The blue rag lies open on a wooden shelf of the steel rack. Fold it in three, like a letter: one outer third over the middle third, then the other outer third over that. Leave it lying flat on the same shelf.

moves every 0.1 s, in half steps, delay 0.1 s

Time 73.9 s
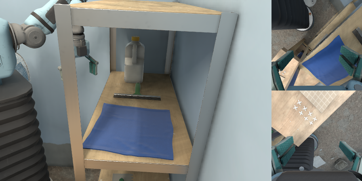C525 R405600294500600500427500431120e366561336 L446578440500600500573500569120e438494493

hold
R500504500 L500504500
R500514500e500514500 L500514500e500514500
R500528500e500530500 L500528500e498528501
R500542500e500544500 L500542500e498542501
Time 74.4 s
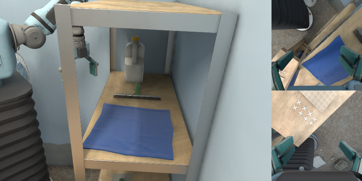C525 R405602294500600500427500431120e366562336 L446580440500600500573500569120e438494493

R500550500e500548500 L500550500e503550501
R500554500e498550501 L500554500e506552500
R500548500e500548500 L498548501e502548499
R500540500e500544500 L500540500e496542501
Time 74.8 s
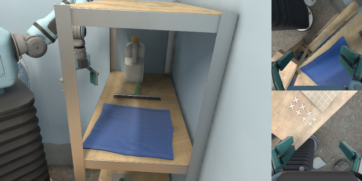C525 R405613294500600500427500431120e365572336 L446591440500600500573500569120e439505493

R498542501e500544500 L498542501e498544501
R498542501e500544500 L498542501e500544500
R500542500e500544500 L500542500e500542500
R500542500e500542500 L500542500e498542501
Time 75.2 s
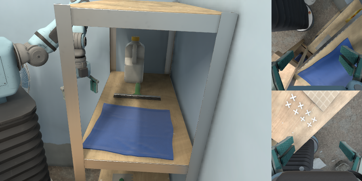C525 R405622294500600500427500431120e365581336 L446600440500600500573500569120e439514493

R500544500e500544500 L500544500e500544500
R500542500e500544500 L500542500e498544501
R500532500e502538499 L500532500e492538502
R500518500e502526499 L500518500e490524501
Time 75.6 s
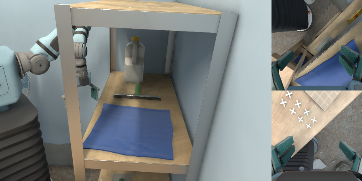C525 R405631294500600500427500431120e365591336 L446609440500600500573500569120e439523493

L498506501
hold
hold
L500502500
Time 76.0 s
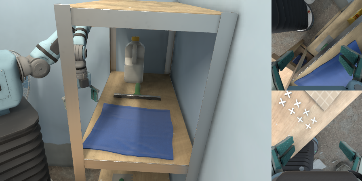C525 R405632294500600500427500431120e366593335 L446610440500600500573500569120e437526493

hold
L505498496497498499460
R498502501 L515490487490492495460
L524482478482486495460
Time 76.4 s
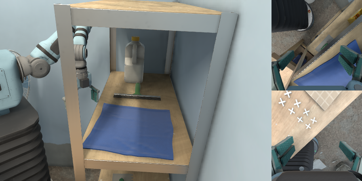C525 R405632294500600500427500431120e366593335 L447610439501600499572500570113e438526494

L532478473477482494460
L533478471476478497460
L528480468477476501478
L523482466476474505500
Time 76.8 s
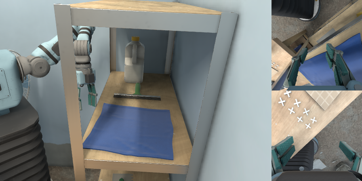C525 R405632294500600500427500431120e366594335 L453605434504598483561511578047e439533500

L520484464475472508500
L518486463476472512500
L518486463478470515500
L518488463479468519500
